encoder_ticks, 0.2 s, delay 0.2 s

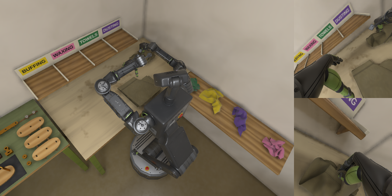R joints 52 46 -35 82 34 -67 33, 646 -393 126, 20 -5 -98, 95 -25 20, 0, tips 15 36 124, 21 49 125, 5 49 126, -13 47 122, -28 86 110. L joints 111 8 -81 103 76 -100 92, 422 -64 298, 0 0 -100, -100 0 0, 96, tips 15 12 123, 21 -106 124, 4 -106 125, -13 -107 122, -28 -104 102. Torso joints 379. Base. Camera -240 537 1318, 34 -42 -84, -71 -71 7
2643,2572,1649,2977,2430,1282,2427,0,15,36,124,21,49,125,5,49,126,-13,47,122,-28,86,110,3309,2139,1127,3216,2909,912,3098,96,15,12,123,21,-106,124,4,-106,125,-13,-107,122,-28,-104,102,379,0,0,2048

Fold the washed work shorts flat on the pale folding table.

2613,2645,1688,3126,2477,1234,2441,0,20,75,104,18,28,114,5,36,119,-12,47,122,-28,86,110,3309,2139,1127,3216,2908,912,3098,96,15,12,123,21,-106,124,4,-106,125,-13,-107,122,-28,-104,102,379,0,0,2048
